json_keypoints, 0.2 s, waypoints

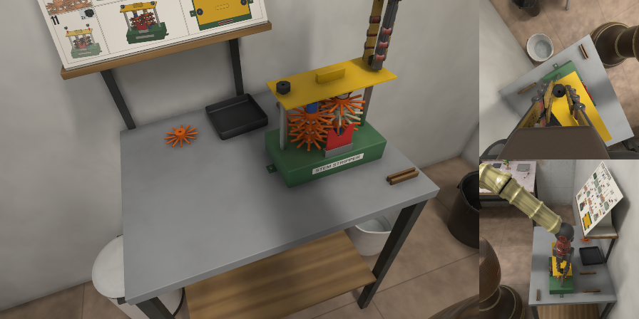R 624 -115 241, 0 0 -100, -91 42 0, 26. Base. Camera 125 263 545, 70 -9 -71, -24 -97 -11
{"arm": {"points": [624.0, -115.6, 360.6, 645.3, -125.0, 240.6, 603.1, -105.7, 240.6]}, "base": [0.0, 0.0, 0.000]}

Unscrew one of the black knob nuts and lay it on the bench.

{"arm": {"points": [624.1, -115.9, 360.8, 642.5, -119.8, 240.8, 605.9, -111.6, 240.8]}, "base": [0.1, 0.0, 0.000]}
